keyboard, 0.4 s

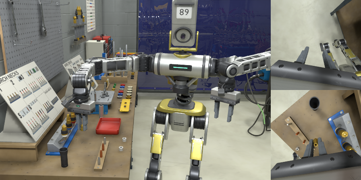R -225 489 1053, 0 100 0, -94 0 35, 15. L 380 436 1054, 0 100 0, -72 0 69, 47. Base. Camera 618, 0 29 96, 100 -1 0

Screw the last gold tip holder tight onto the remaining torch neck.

R> a32 r17 w12 q15 x15
